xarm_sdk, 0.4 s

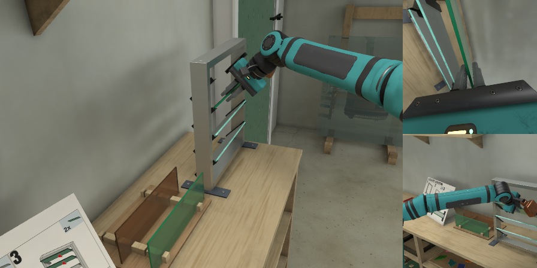R 599 -514 269, 69 -14 -71, 69 -13 71, 14. Camera 440 485 638, 22 -87 -45, -97 -22 -4
arm.set_servo_cartesian([598.6, -513.7, 268.8, 135.0, 0.2, 78.8])
arm.set_gripper_position(107)

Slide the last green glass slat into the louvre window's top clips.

arm.set_servo_cartesian([554.8, -473.2, 314.0, 138.2, 0.2, 78.8])
arm.set_gripper_position(184)
